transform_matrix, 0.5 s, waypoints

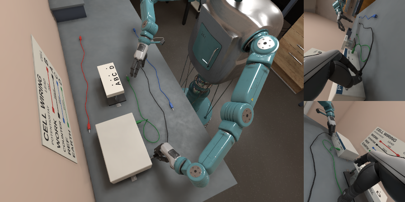R 526 -12 1002, 24 24 -94, 66 67 34, 96, tips 15 -12 123, 21 106 124, 4 106 125. L 596 421 928, 44 -21 -87, -8 96 -27, 1, tips 16 -35 124, 16 -57 125, 6 -45 63. Base. Camera 725 553 1711, -24 -44 -87, -92 38 6
right matrix: -0.708 0.663 0.243 0.526 0.706 0.665 0.242 -0.012 -0.001 0.343 -0.939 1.002; gripper: 0.096; thumb: 0.015 -0.012 0.123; index: 0.021 0.106 0.124; middle: 0.004 0.106 0.125
left matrix: -0.893 -0.081 0.443 0.596 -0.189 0.960 -0.205 0.421 -0.408 -0.267 -0.873 0.928; gripper: 0.001; thumb: 0.016 -0.035 0.124; index: 0.016 -0.057 0.125; middle: 0.006 -0.045 0.063
base: 0.000 0.000 0.000

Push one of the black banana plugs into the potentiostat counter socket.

right matrix: -0.708 0.663 0.244 0.526 0.707 0.665 0.242 -0.011 -0.002 0.343 -0.939 1.003
left matrix: -0.895 0.001 0.446 0.595 -0.014 0.999 -0.029 0.417 -0.446 -0.032 -0.894 0.930; gripper: 0.000; thumb: 0.017 -0.049 0.119; index: 0.018 -0.044 0.120
